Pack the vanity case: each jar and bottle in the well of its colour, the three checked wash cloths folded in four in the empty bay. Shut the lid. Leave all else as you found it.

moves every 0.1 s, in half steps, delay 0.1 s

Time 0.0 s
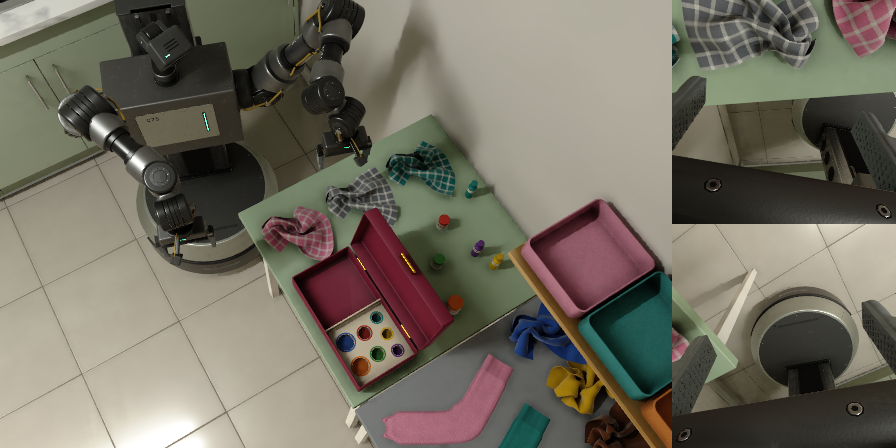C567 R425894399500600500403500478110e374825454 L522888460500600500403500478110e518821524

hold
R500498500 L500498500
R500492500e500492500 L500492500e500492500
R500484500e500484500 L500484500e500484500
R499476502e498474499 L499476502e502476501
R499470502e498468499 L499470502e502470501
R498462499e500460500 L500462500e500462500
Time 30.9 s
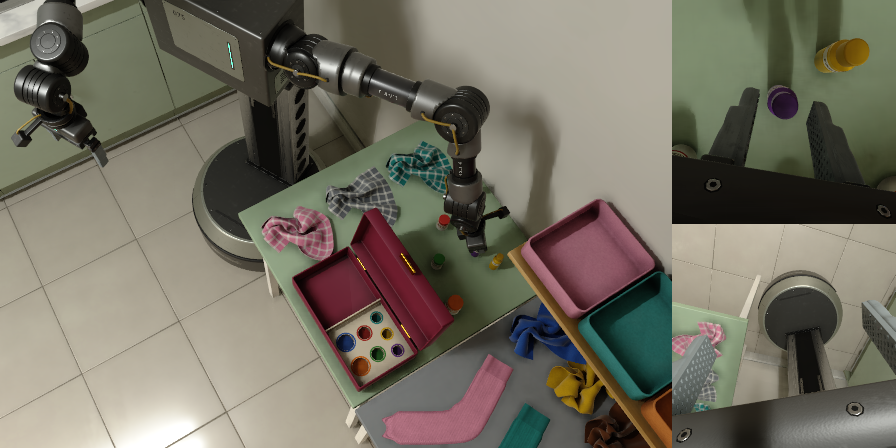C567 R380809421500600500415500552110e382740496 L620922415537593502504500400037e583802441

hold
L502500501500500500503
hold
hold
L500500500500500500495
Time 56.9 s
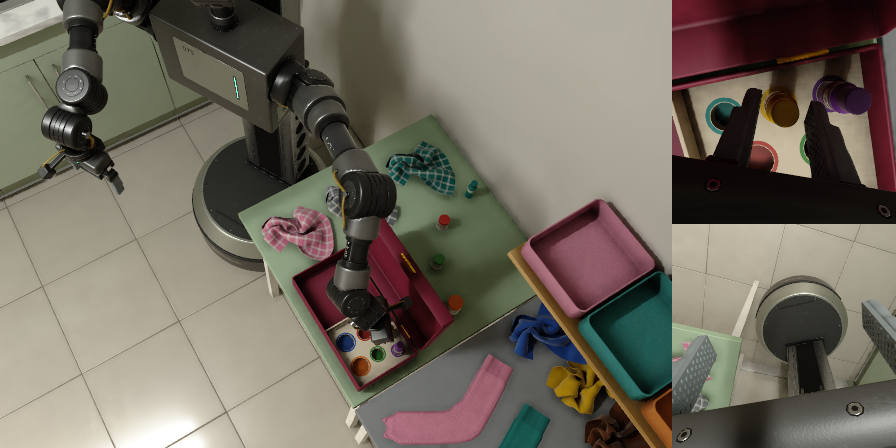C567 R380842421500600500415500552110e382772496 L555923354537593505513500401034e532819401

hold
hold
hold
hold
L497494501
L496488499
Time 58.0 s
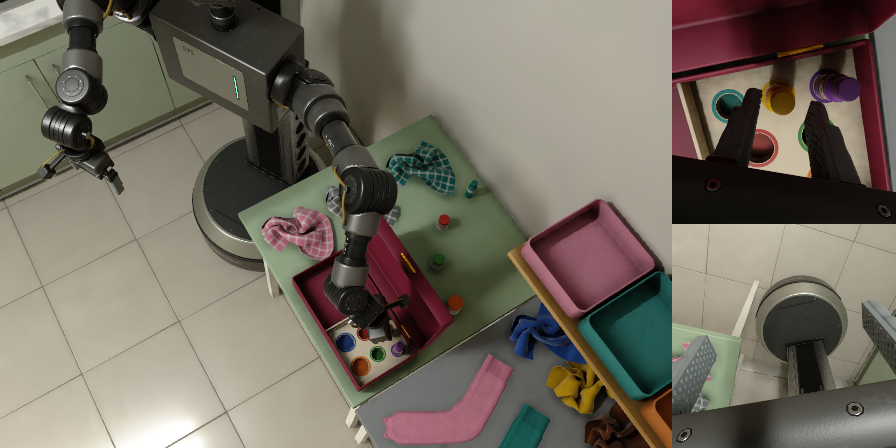C567 R380842421500600500415500552110e382772496 L553918354537593505512500401034e532815402

L486412510
L490404515501498503500
L497404522501496503505
L501402530501494503500
L505406538501494503503
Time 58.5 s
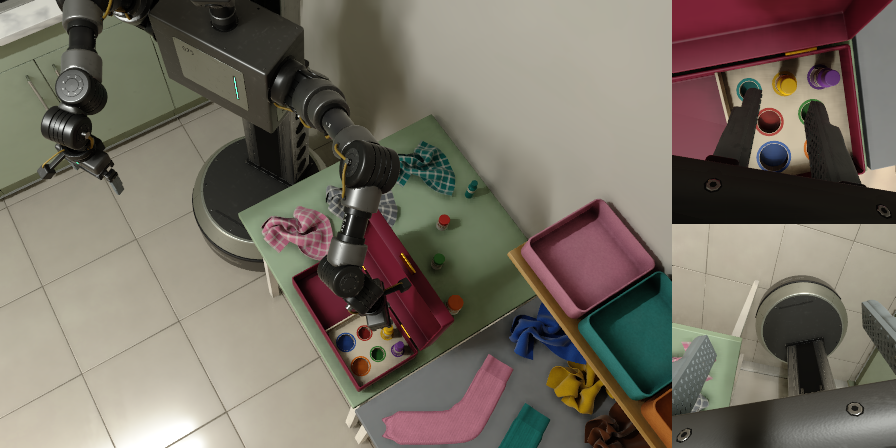C567 R380842421500600500415500552110e382772496 L550894357536593505514500401034e532800410

L511410547501494503500e524448553
L517420556501494503500e532454556
L525434566501494503500e542458563
L530448572501492503500e536458567
L538468582501492503500e541462575
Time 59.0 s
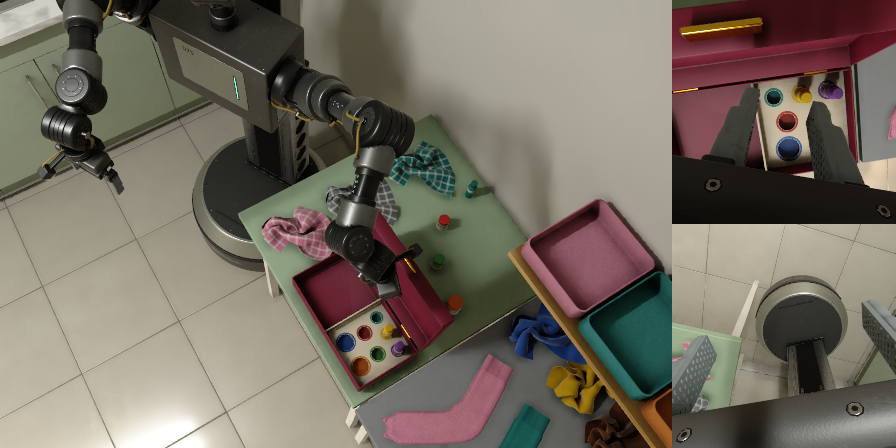C567 R380842421500600500415500552110e382772496 L553872370533594506519499402037e540786424

L542482587501492503504
L544492594501494503500
L547498594501494503500
L550500596499494504497e543484588
L549502595499492504500e533482589
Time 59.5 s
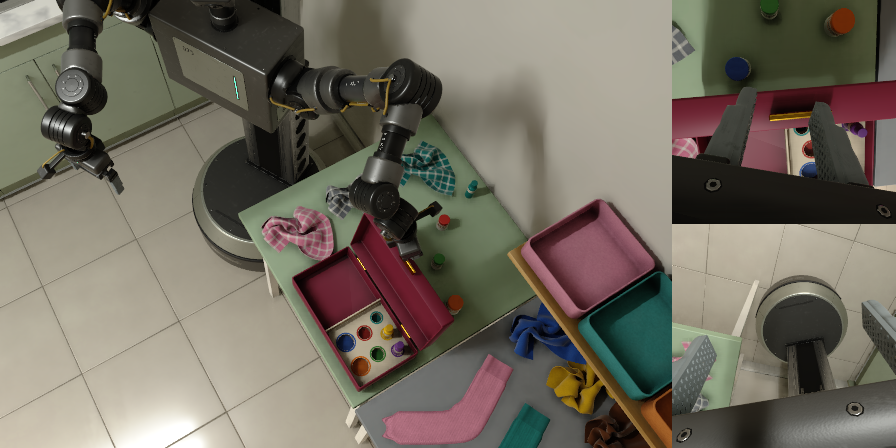C567 R380842421500600500415500552110e382772496 L564867392530595507525499403041e554781445

L549504595501492503500
L549510590501492503500
L552522583501494503500
L555532575501494503500
L557542572501494503500
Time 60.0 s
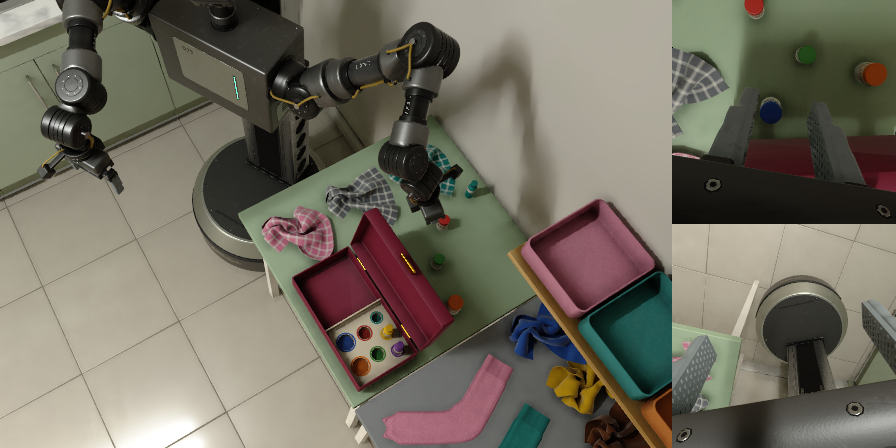C567 R380842421500600500415500552110e382772496 L577870415526596508531500405038e564780467

L558548567499494502500
L558552564499494502500
L556552563499494502500e537542552
L559552563501494503500e537546552
L560554564501494503500
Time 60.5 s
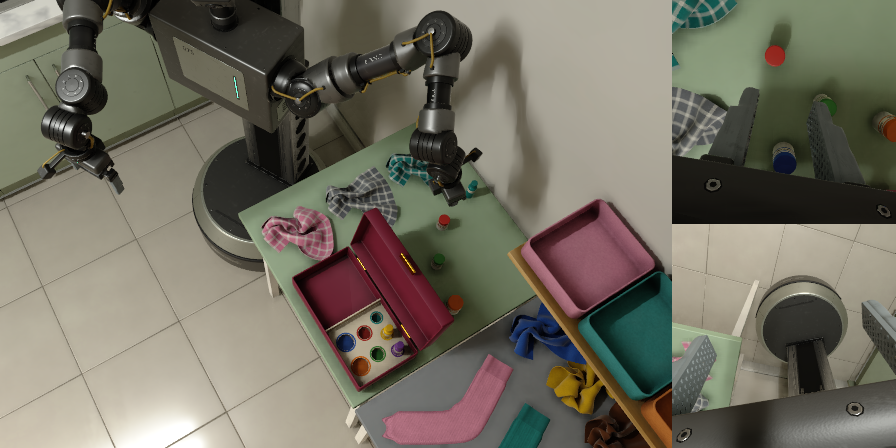C567 R380842421500600500415500552110e382772496 L592882433523597509536500407038e574788482

L559554563499494502500
L557554562499496502500
L554552559499496502500
L550552557499496502500e512526532
L543554550499496502500e512526525
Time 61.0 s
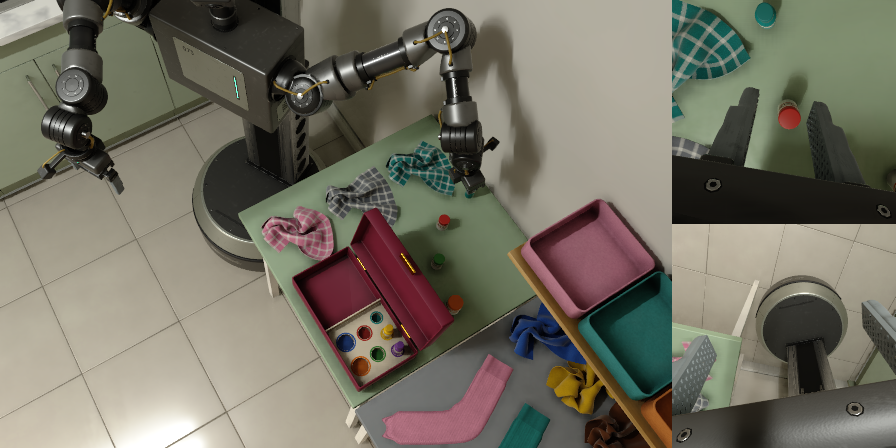C567 R380842421500600500415500552110e382772496 L608897449520598509540500409038e581799494

L536554542
L529556532498498499500
L521554526
L515546520
L510536514
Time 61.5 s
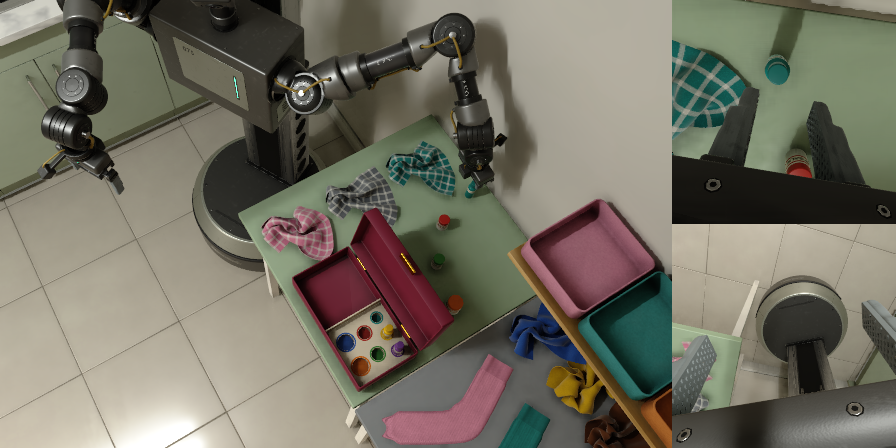C567 R380842421500600500415500552110e382772496 L617911459519598509543500410038e585807499

L506526509
L504516505
hold
hold
hold
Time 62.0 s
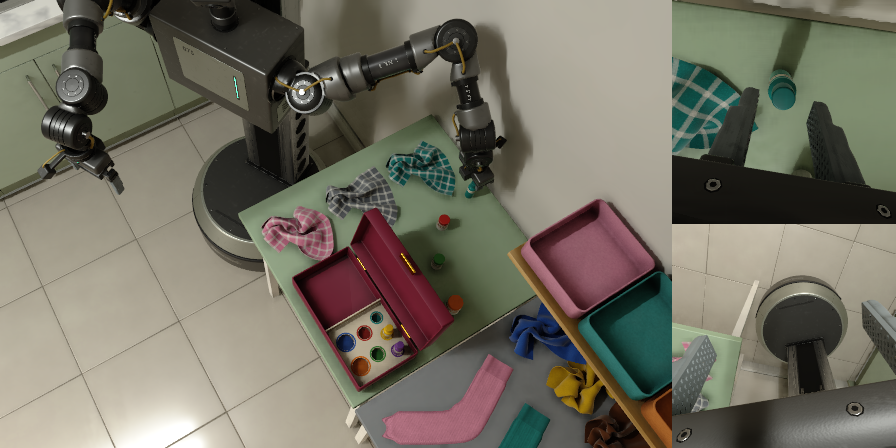C567 R380842421500600500415500552110e382772496 L619917461519598509543500410038e586811499

hold
L502504501
L502508501500500500503
L503516502
L503522502500500500497
L505526503
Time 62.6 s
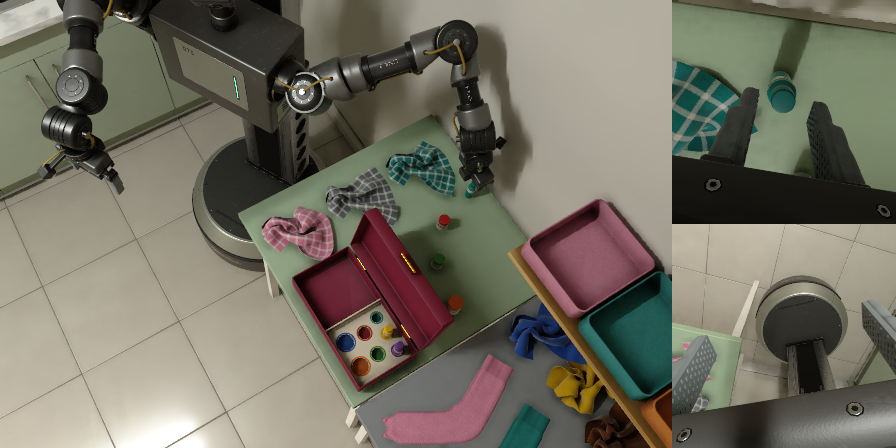C567 R380842421500600500415500552110e382772496 L619919461519598509543500409038e587812499

L504524501e506510487
L504518501e504504483
L503510502e500496486
L501504503
hold
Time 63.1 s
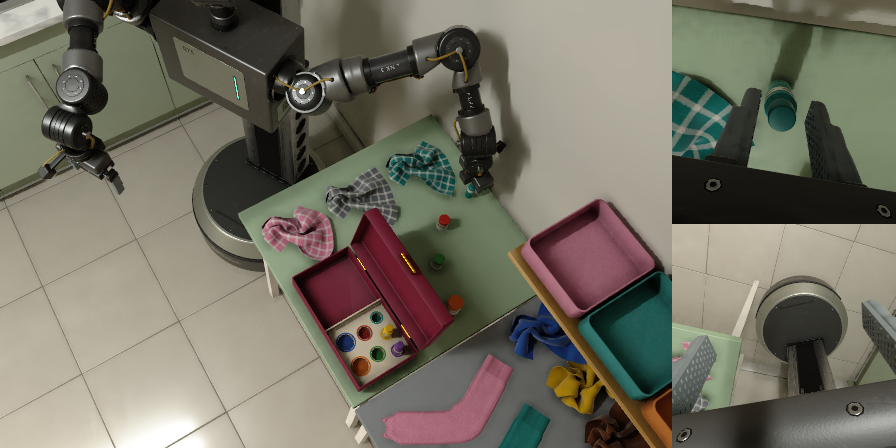C567 R380842421500600500415500552110e382772496 L620924462519598509543500410035e588814496

hold
L500500500
hold
L500500500500500500465
hold
hold
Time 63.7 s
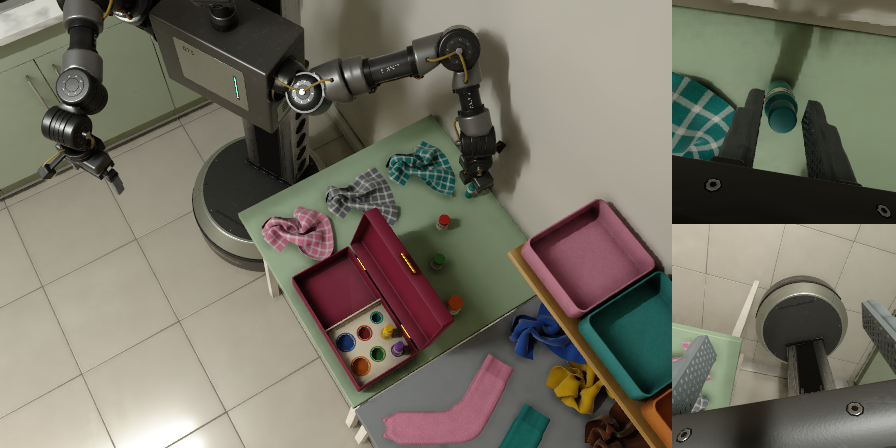C567 R380842421500600500415500552110e382772496 L620925462519598509543500410023e588814496

hold
hold
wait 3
L500494500e497492493
L498488499e494480488
L498476496e489468485
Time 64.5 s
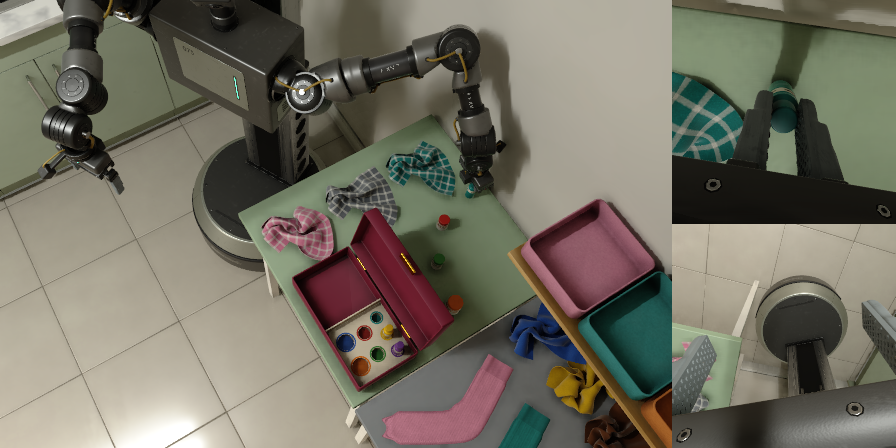C567 R380842421500600500415500552110e382772496 L620924462519598509543500410018e588813496

L495466494e486466488
L490452486e484464491
L486442478e481462492
L481434465e479458488
L473432455
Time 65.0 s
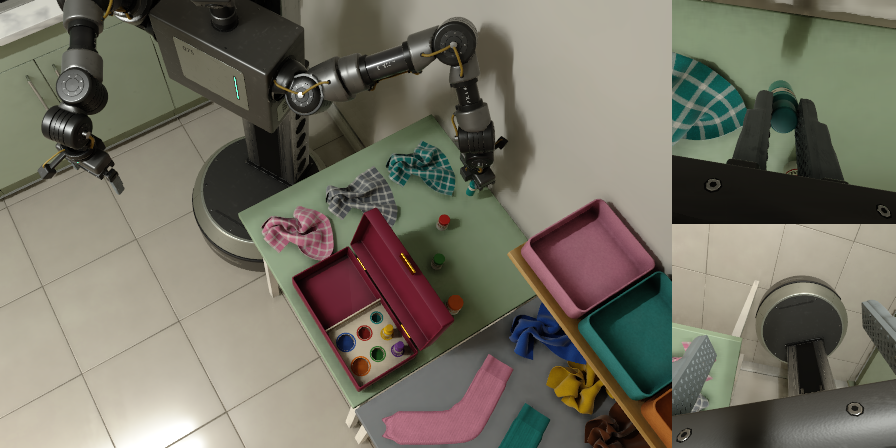C567 R380842421500600500415500552110e382772496 L618913458519598509543500410018e584804493

L465430442
L462428432e478462465
L461428429e481472467
L460428428e481472465
L459428430
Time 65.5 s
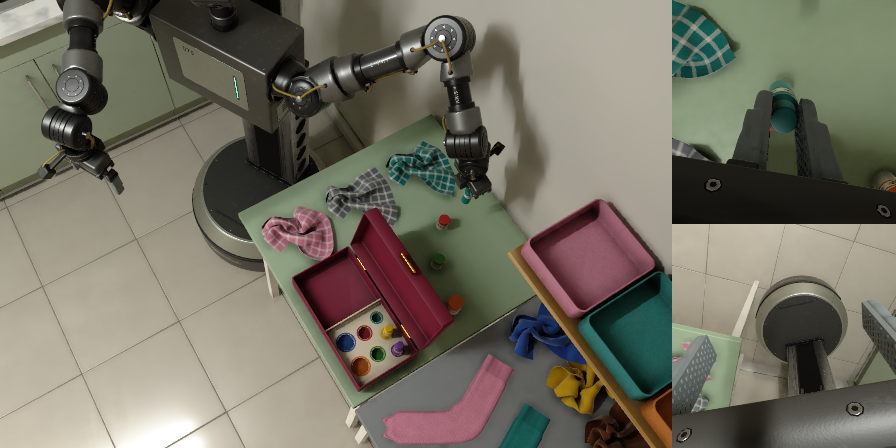C567 R380842421500600500415500552110e382772496 L609894442519598509543500410018e578793486

L460426428
L460428428
L460428428
L460428428
L460426428
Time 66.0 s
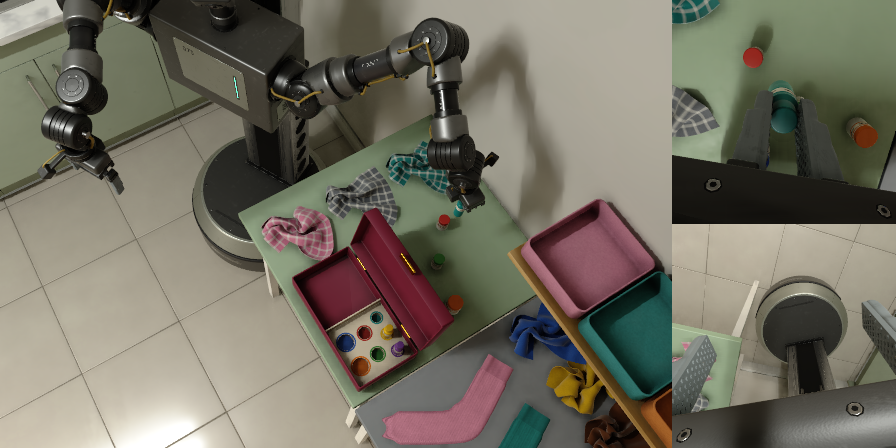C567 R380842421500600500415500552110e382772496 L598875423519598509543500410018e570784475

L458426427
L459430430
L454438429
L447446429
L440462429
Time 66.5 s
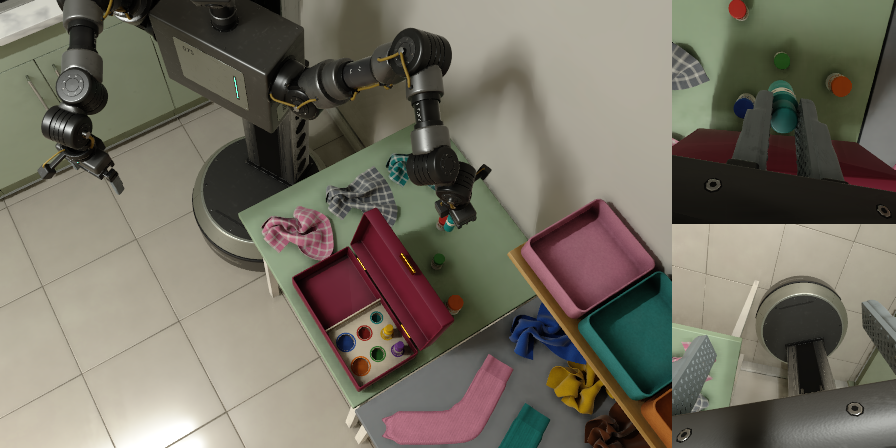C567 R380842421500600500415500552110e382772496 L587858405519598509543500410018e558776460

L432474426
L427486427
L421494428
L418498429
L420502430
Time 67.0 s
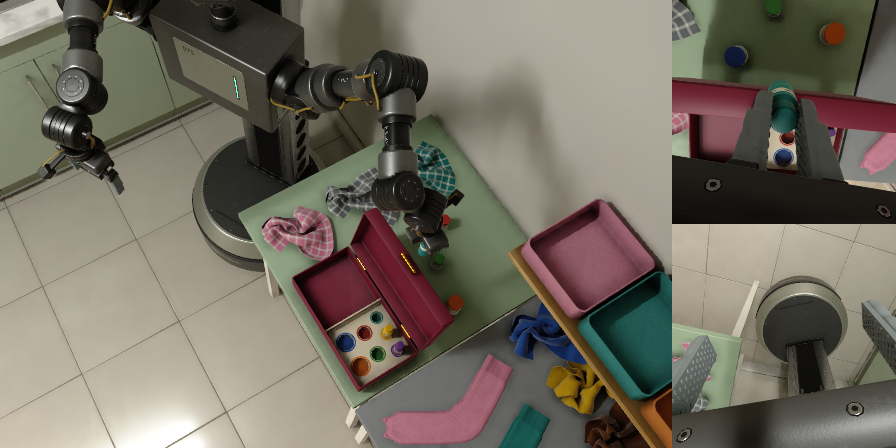C567 R380842421500600500415500552110e382772496 L568853386520598509543500410018e544774445

L425512433
L432526440
L442544450
L453562460
L461582468e518548457
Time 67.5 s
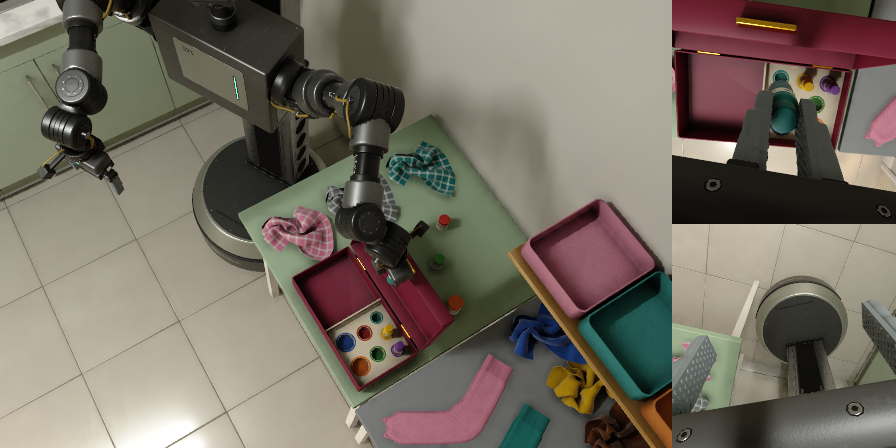C567 R380842421500600500415500552110e382772496 L550860371520598509543500409018e533778430

L470594477e530556457
L478602482
L486602485
L494598491
L499596497
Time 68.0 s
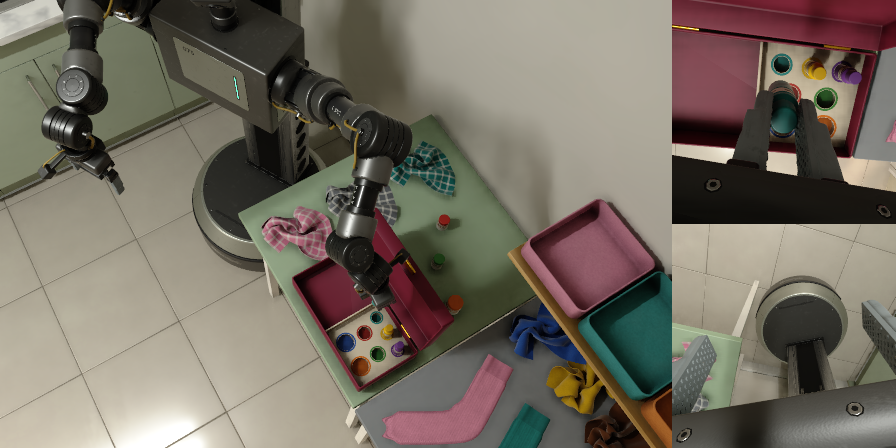C567 R380842421500600500415500552110e382772496 L544882365519598509543500409018e537791419

L509592501
L513588502
L515578503
L512568504
L510554502
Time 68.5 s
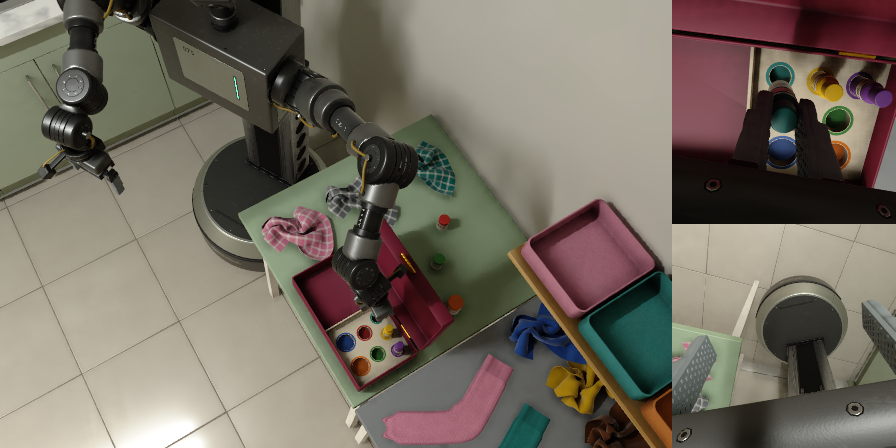C567 R380842421500600500415500552110e382772496 L546907365519598509543500410018e542803412

L506542502
L503530502
L502524501
L500514500
L500508500
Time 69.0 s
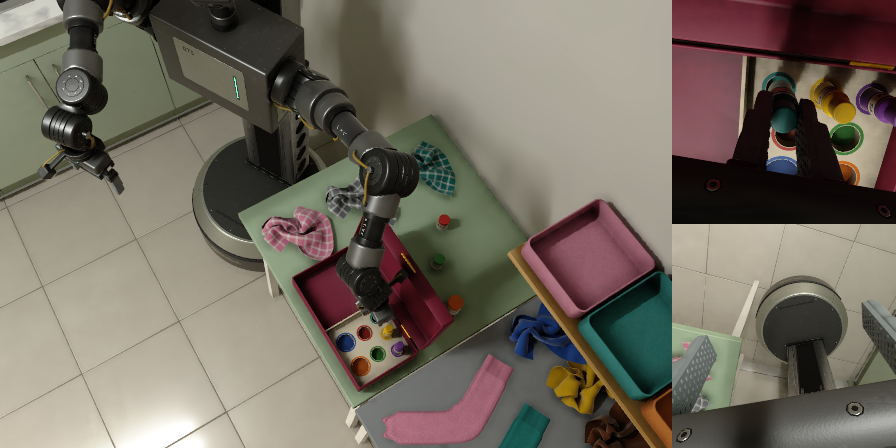C567 R380842421500600500415500552110e382772496 L548917366519598509542500409018e543810410

hold
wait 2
L499502502
L499504502
L499508502
L499510502
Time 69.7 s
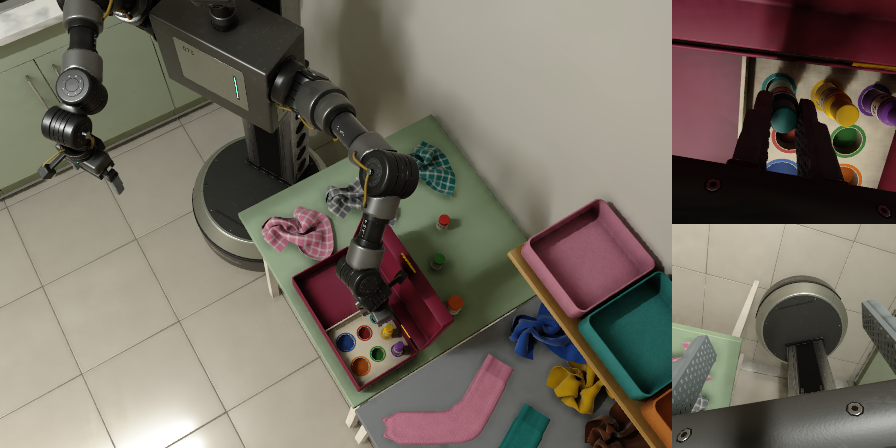C567 R380842421500600500415500552110e382772496 L547918366519598509542500409018e543811409

L499512502
L500512500
L500514500
L500512500
L500510500
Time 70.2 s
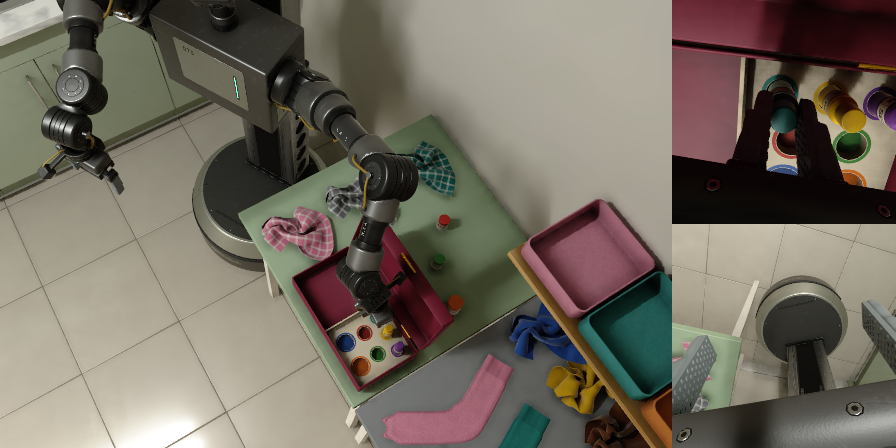C567 R380842421500600500415500552110e382772496 L547921366519598509543500409018e543813408

L500506500
L499504502
hold
hold
hold
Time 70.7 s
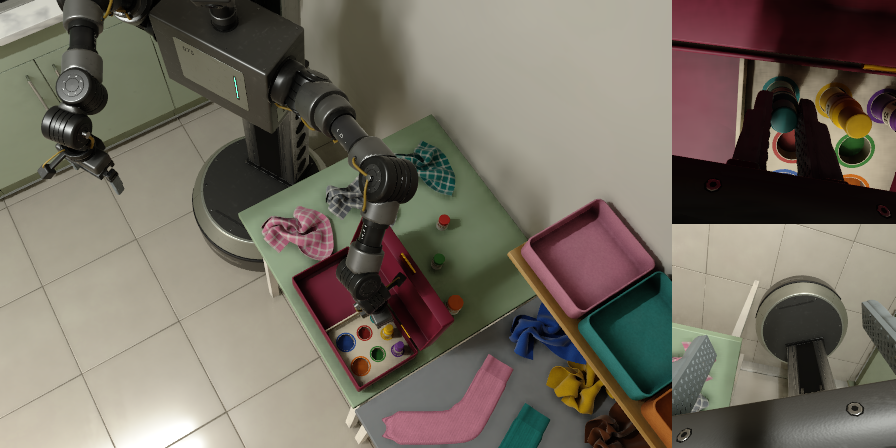C567 R380842421500600500415500552110e382772496 L547923366519598509542500409018e543814408

L500498500500500500516
hold
hold
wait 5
L498496499
L497488501
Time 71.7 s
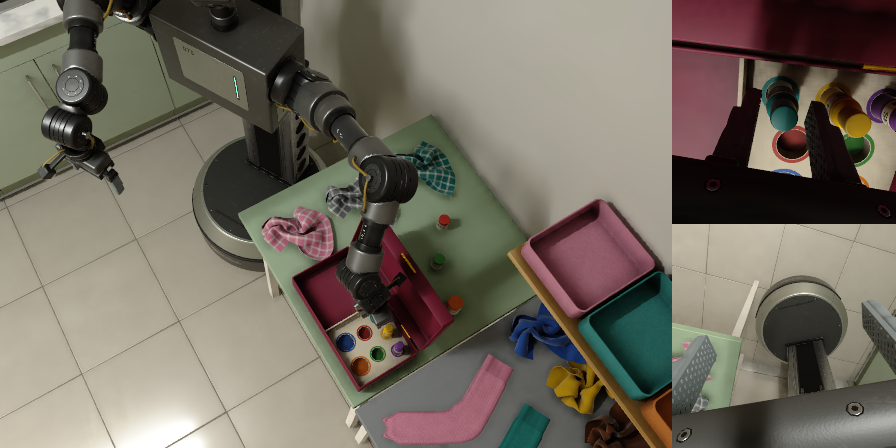C567 R380842421500600500415500552110e382772496 L547923366519598509542500409034e543814408

L496478499
L493466500
L490450500
L488434504
L485420507502498501500e500456524
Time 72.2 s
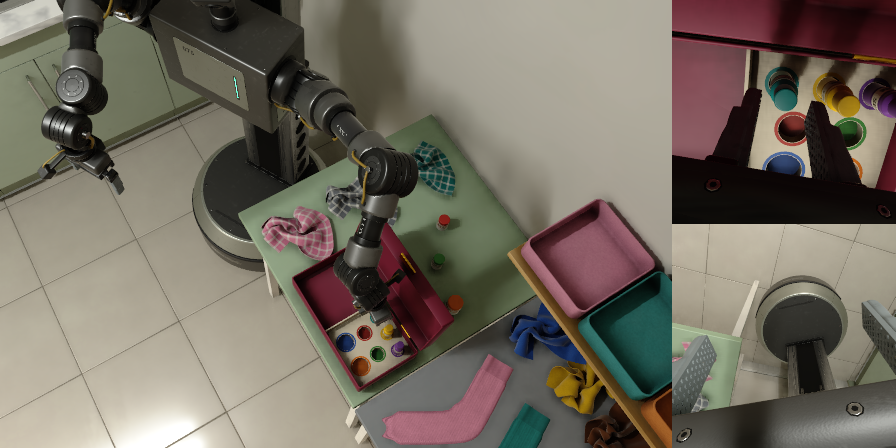C567 R380842421500600500415500552110e382772496 L546914366519598508542500409034e542809410

L486410510502498501505
L490404510
L499402512499500502506
L509398511
L520400514499498502505
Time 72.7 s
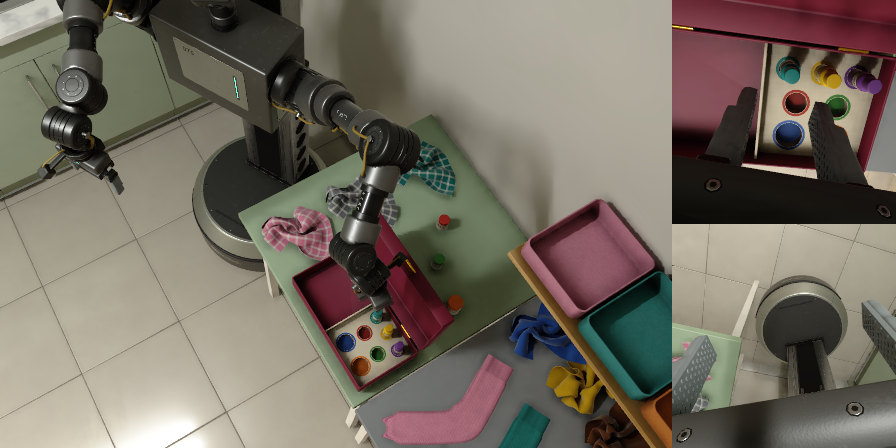C567 R380842421500600500415500552110e382772496 L544890368518598508543500410040e542796418

L530408516501496503500
L541418521501498503500
L550434533498498503500
L555452548
L559470563501498503500
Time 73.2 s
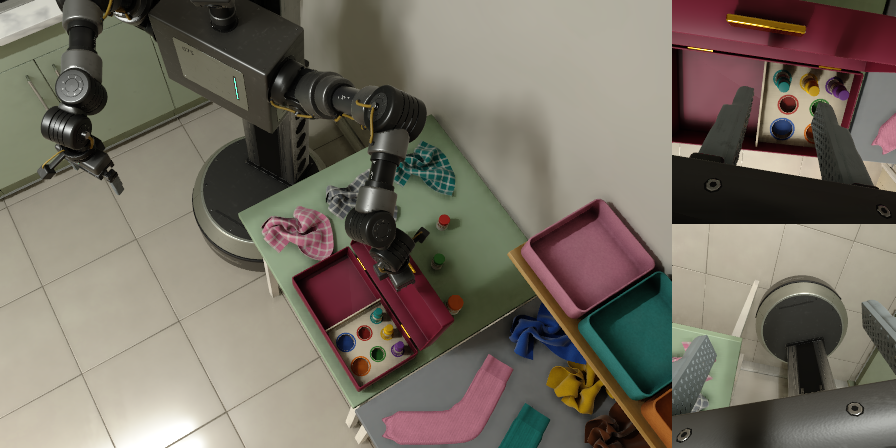C567 R380842421500600500415500552110e382772496 L554869374515599507545499411045e544785430

L565484574501498503505
L568494581499498504500
L568500584498498503500
L565504584499498502497
L561510581499498502500e551512574
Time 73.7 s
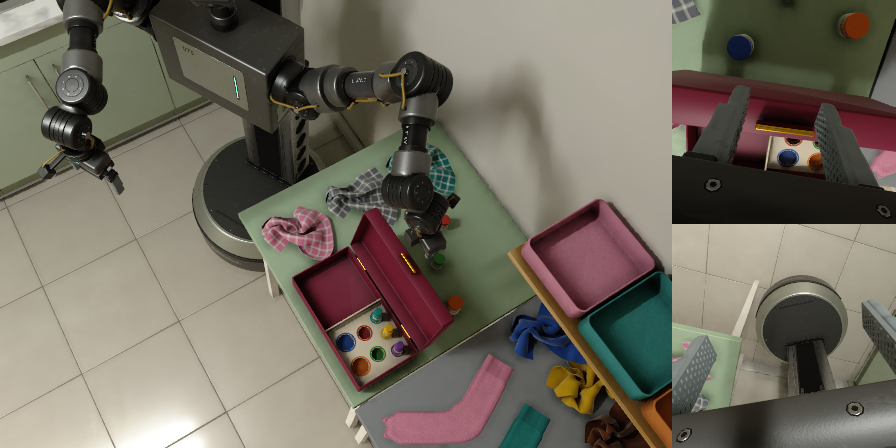C567 R380842421500600500415500552110e382772496 L571867393511599506546500411050e559782449

L555524575501496503500
L550538569
L546556564499498502500
L538568558498498503500
L533578554498498503500
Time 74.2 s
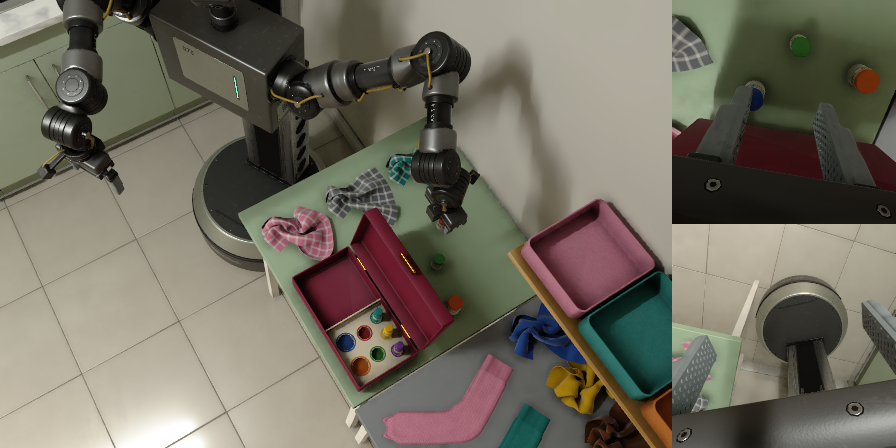C567 R380842421500600500415500552110e382772496 L583874410509599505548500412047e571787467

L532580552499498502500
L531582551499498502500
L530582552498498503500
L527580548498498503500
L524578546
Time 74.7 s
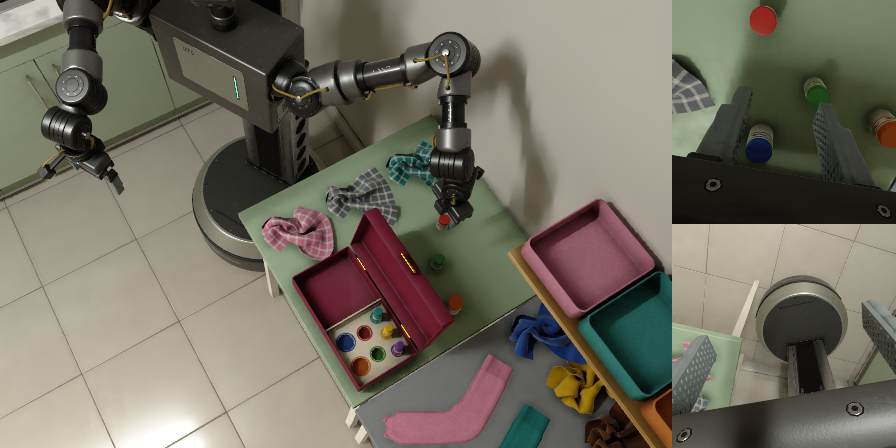C567 R380842421500600500415500552110e382772496 L592897425506600503550500413047e581798477

L518574537
L514570532499498502500
L509566526
L507560522e517536504
L504550515e514532500
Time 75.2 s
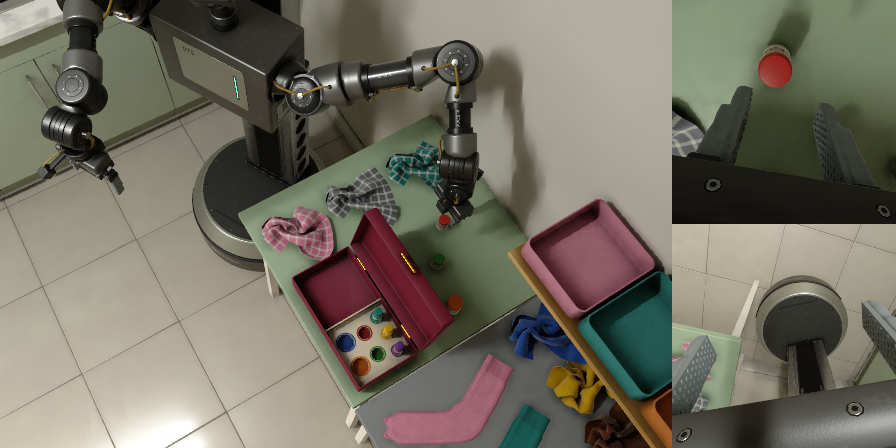C567 R380842421500600500415500552110e382772496 L596916433504600503551500414047e586808481

L504538512e510524500
L502526508
L501516506
L501508503
hold
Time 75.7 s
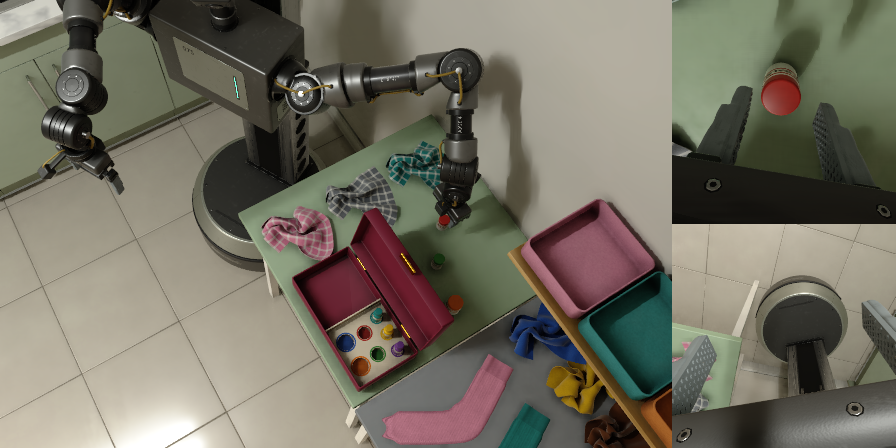C567 R380842421500600500415500552110e382772496 L597924436504600503551500414047e589814481

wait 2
L499502502
L499508502
L499518502
L502526501500500500503
L502530501
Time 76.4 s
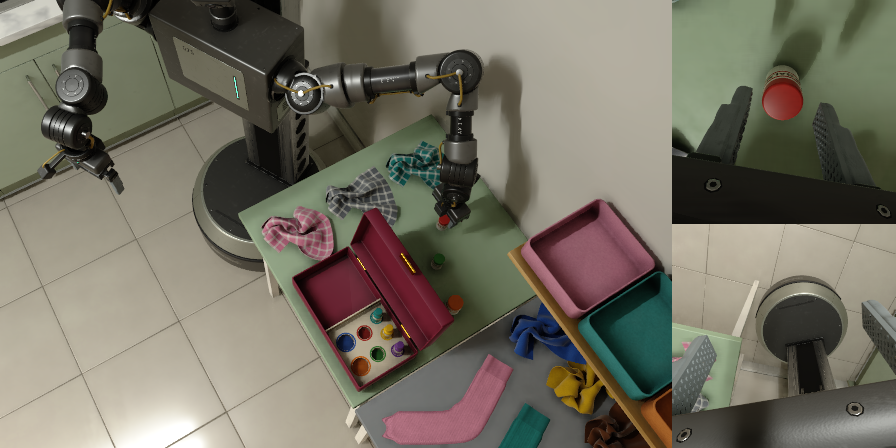C567 R380842421500600500415500552110e382772496 L597926436504600502551500414047e589815480

L502530501500500500497
L501522503
L501514503
hold
hold
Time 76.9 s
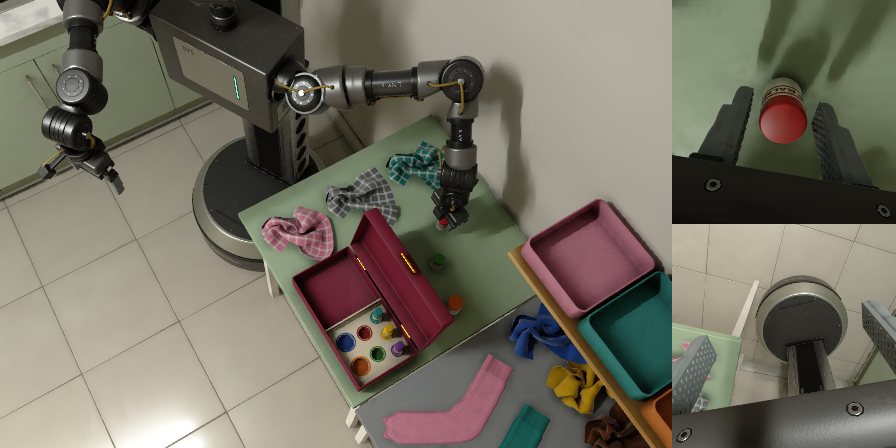C567 R380842421500600500415500552110e382772496 L598933436504600503551500414046e590819478

hold
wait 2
L499500502500500500460
L499500502500500500460
L500500500500500500460
L500500500500500500468
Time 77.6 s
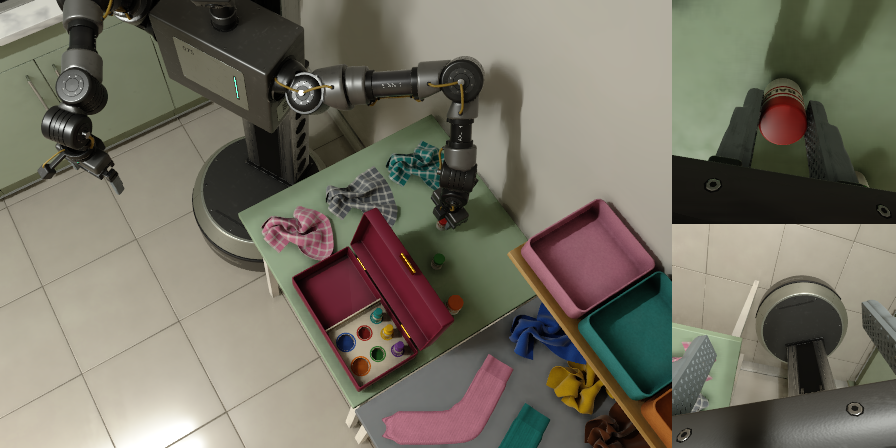C567 R380842421500600500415500552110e382772496 L598933437504600503551500414031e590819478

hold
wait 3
L500494500
L498486499
L498476499
L498466496
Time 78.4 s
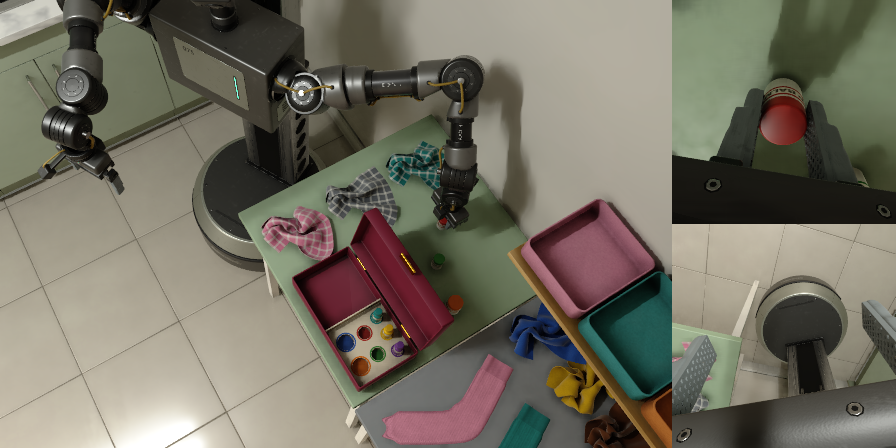C567 R380842421500600500415500552110e382772496 L598932436504600503551500414031e590818478

L497452493e492478511
L495438487e489470512
L489428480e485464507
L485422473e483460500
L482414463e481458492
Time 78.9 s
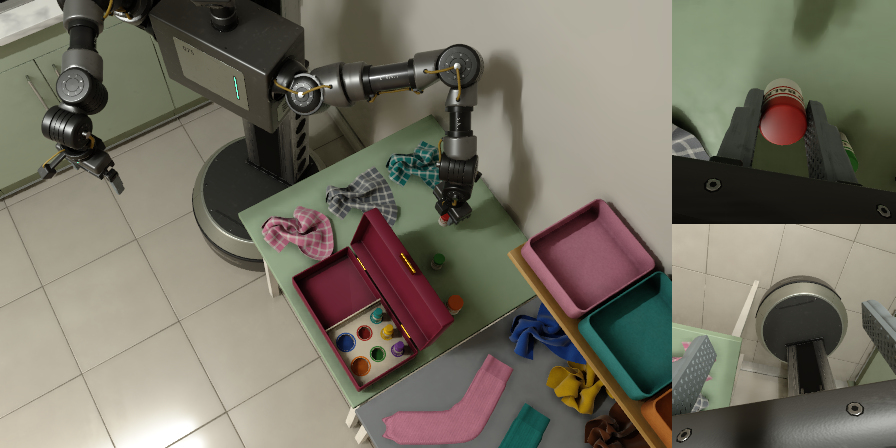C567 R380842421500600500415500552110e382772496 L596919434505600502551500414031e587811481

L479408456e478456487
L476406454e477456481
L474406453
L477404452
L475406451
